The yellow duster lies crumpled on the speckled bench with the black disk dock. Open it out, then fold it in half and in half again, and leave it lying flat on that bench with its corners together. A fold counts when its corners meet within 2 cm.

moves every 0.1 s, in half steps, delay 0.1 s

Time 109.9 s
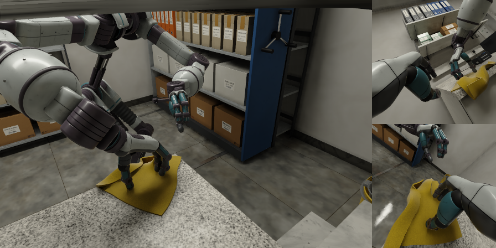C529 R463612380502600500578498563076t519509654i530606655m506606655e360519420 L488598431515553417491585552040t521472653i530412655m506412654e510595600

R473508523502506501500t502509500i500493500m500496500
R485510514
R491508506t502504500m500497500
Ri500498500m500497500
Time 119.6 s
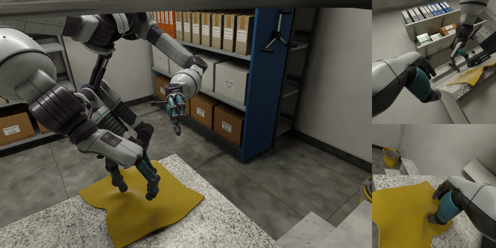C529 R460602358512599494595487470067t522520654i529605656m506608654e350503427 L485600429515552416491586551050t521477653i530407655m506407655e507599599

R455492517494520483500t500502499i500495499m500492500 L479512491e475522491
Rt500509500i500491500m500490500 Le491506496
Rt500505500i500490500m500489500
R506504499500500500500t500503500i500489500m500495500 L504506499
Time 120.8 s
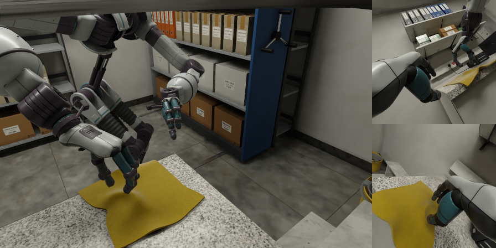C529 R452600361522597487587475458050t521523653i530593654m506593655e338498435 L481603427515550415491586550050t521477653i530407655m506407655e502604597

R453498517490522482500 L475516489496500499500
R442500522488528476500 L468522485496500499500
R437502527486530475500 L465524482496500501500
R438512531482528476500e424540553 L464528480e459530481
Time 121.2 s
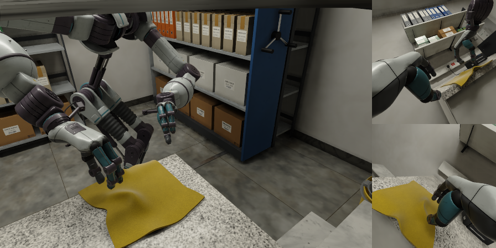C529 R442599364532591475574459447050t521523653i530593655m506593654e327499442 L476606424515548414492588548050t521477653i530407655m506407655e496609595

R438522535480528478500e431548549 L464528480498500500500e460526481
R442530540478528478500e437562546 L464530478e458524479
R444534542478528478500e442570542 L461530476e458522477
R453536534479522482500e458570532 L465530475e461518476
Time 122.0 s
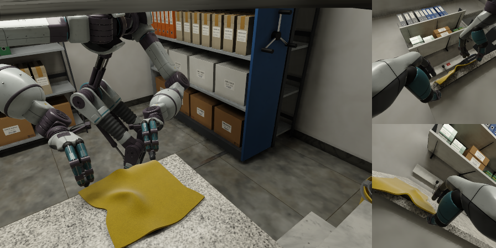C529 R423611375541571442540429442050t521523653i530593655m506593654e305523458 L462617415515547413492588546050t521477653i530407655m506407655e480618586

R503520495 L495506487e489502488
R501510498 L497500495e494500493
R500504500500500500500 Le498500499
R500500500
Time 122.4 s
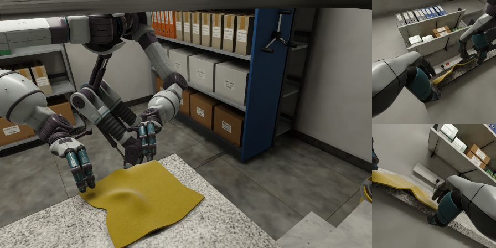C529 R423615373540571442541429442050t521523653i530593655m506593654e306526456 L461618412515547413492588546050t521477653i530407655m506407655e477619584

hold
hold
R501502498 L501500494
R504506493 L501500487
R506514490 L500500482
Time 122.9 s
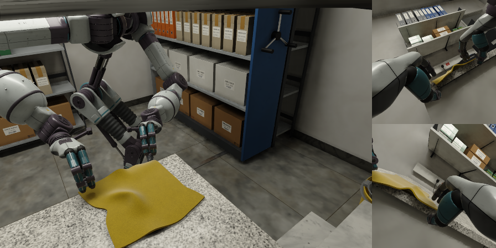C529 R423615373540571442541429442050t521523653i530593655m506593654e307526456 L461618412515547413492588546050t521477653i530407655m506407655e477619583

R506518490 L501502477
R501518496 L500500475e493492477
R497514503 L503498477e495490479
R493508512 L506498480e493490481
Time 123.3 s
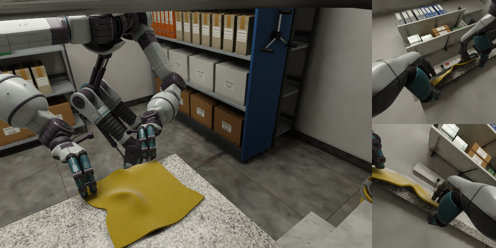C529 R424618372540571442541429442050t521523653i530593655m506593654e308529454 L461618407515547413492588546050t521477653i530407655m506407655e474618579

R490506517i499499500 L504496481e492490481
R489504515i499498500 L502496483e494492483
R492502508i499497500 L503496487
R495498503495500495500i500496500m500497500 L502492491
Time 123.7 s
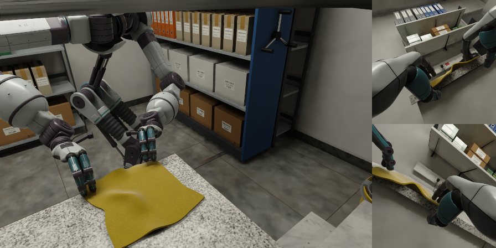C529 R423619374541570442540429442052t521523653i530596655m506595654e307529455 L462618403515547413491588546050t521477653i530407655m506407655e473616575

R494494501485500489500 L503488493
R496492501478500485500 L499488496
R498494500475500481500 L499490496
R500496498473500480500i500501500m500501500 L500494498
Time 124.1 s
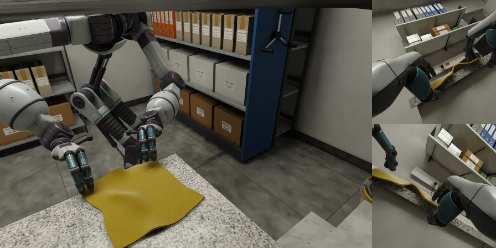C529 R422617375545562435535421450049t521523653i530592655m506592654e305535458 L462616402515547413491588546050t521477653i530407655m506407655e473615574

R499500496471500480500
R501502498475500483500 L500500500
R502502500480500486500 L500498500
R500500500488500491500
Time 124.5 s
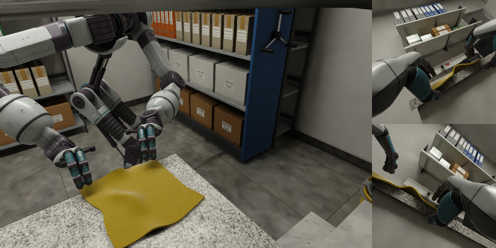C529 R422616374552541425524409466050t521523653i530593655m506593654e305549460 L462615401515547413492588547050t521477653i530407655m506407655e473614574

hold
hold
R503498497500500500500i500498500m500499500 Lt500497500i500501500m500501500
R505498495t500504500i500495500m500496500 Lt500494500i500504500m500504500
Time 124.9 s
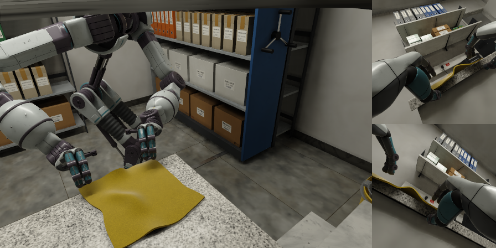C529 R422615374554535423520406471050t521523653i530593655m506593654e306553460 L462614402515547413492588546050t521477653i530407655m506407655e474614574

R503500495t500505500i500494500m500495500 Lt500494500i500505500m500505500
R500500498i500494500m500495500 Lt500495500i500505500m500505500
Rt500504500i500494500m500495500 Lt500496500i500505500m500505500
Rt500503500i500494500m500495500 Lt500496500i500505500m500505500
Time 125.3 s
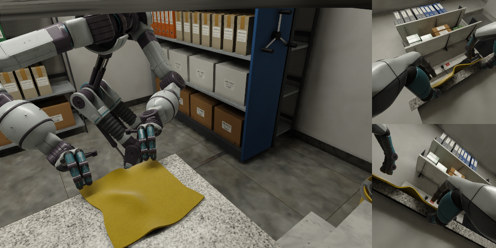C529 R422615373554535423520406472039t522527653i530586655m506587654e306553459 L462615402515547413492588546037t521470653i530413655m506413655e473614574

Rt500504500i500494500m500495500 Lt500496500i500505500m500505500
Rt500504500i500494500m500495500 Lt500496500i500505500m500505500
Rt500504500i500494500m500495500 Lt500496500i500505500m500505500
Rt500504500i500494500m500495500 Lt500496500i500505500m500505500
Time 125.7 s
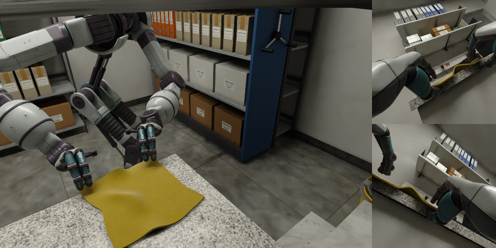C529 R422615373554535423520406472029t522531653i530579655m506582654e306553459 L462615402515547413492588546028t522466653i530418655m506418655e473614574

Rt500504500i500494500m500495500 Lt500495500i500505500m500505500
Rt500504500i500493500m500495500 Lt500495500i500506500m500505500
Rt499505500i500493500m500495500 Lt500495500i500506500m500505500
Rt499505500i500493499m500495500 Lt500495500i500506500m500505500
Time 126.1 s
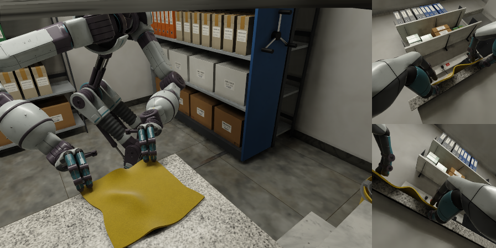C529 R422615373554535423520406472017t522536653i530571655m506575655e306553459 L462615402515547413492588546016t522461654i530425655m506425655e474614574

Rt500505500i500493499m500495500 Lt500495500i500506500m500505500
Rt500505500i500493499m500495500 Lt499495500i500506500m500505500
Rt500505500m500495500 Lt499495500i500506500m500506500
Rt500506500i500497499m500494500 Lt500494500i500508499m500506500
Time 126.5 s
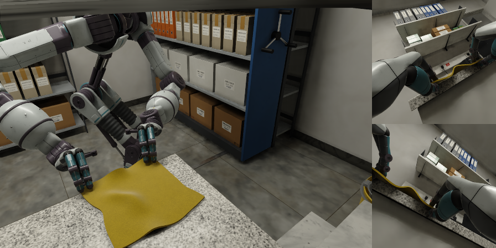C529 R422615373554534423519406472007t521541654i530566656m506569655e306553459 L462614402515547413492588546004t522455654i530431655m506431655e474614574

Rt500508500i500498499m500494500 Lt500492499m500507499
Rt500505499i500496499m500496499 Lt500493498m500503498
Rt501517495i499485495m501493497 Lt501480493i499515494m500508496
Rt503528489i499477491m501489494 Lt503469488i499522491m501511494
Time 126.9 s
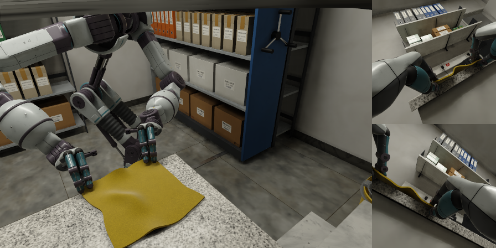C529 R422615373554534423519406472004t521543655i530568656m505566656e306553459 L462614402515547413492588546002t522456655i530433656m506434656e474614574

Rt504535486i498474489m501487493 Lt504463485i498526489m501514494
L502506500
R502506500i492478490 L502506500
R500504498i495477489 L502504500m502514493
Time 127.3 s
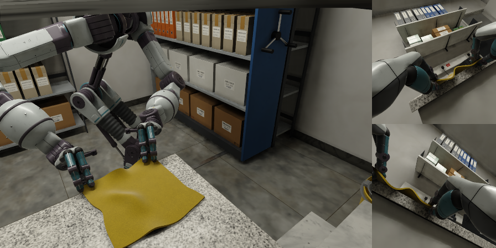C529 R422614373554534423519406472000t522544654i533564655m505566656e306553459 L462613402515547413492588546000t522454654i532437655m505433656e473614574

R500500498 L504500501
R500492500i497476489 L505492505
R499478504 L507478511
R500464508503500503500 L508466515e533482509
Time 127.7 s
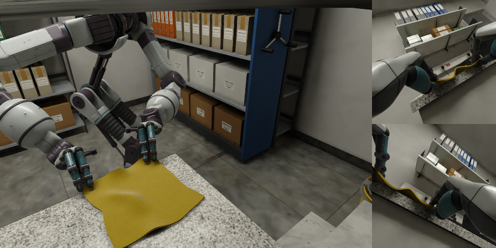C529 R422613373554534423519406472000t521545654i532564655m505567656e306552459 L463613402515547413491588546000t522454655i532437655m506434656e475614574

R499454513505500505500 L508456517e541476509
R501452514507500504500e488440503 L508456519e542476511
R501460512507500503500e497438495 L508464517e533480509
R502474508505500503500e502450491 L504476509e522484505
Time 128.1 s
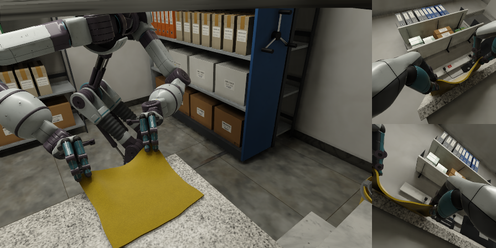C529 R422605376553539424522408468000t521545654i531564655m504566656e303543461 L464605406515547413491588546000t522454655i532437655m506434656e482610576

R501488504e501476496 L501490504
hold
L500500500
hold
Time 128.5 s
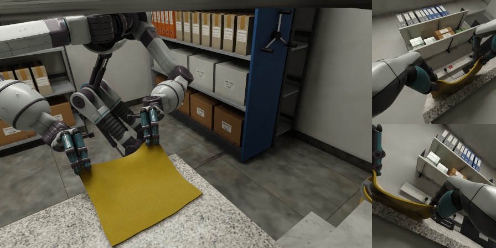C529 R422601377552541425523409466000t521545654i531564655m504566656e303536460 L465601407515547413492588546000t522454655i532437655m506434656e485608577

hold
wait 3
R500490502 L500492502
R503480503502500501500 L503480505
R504464509503500503500 L509464510
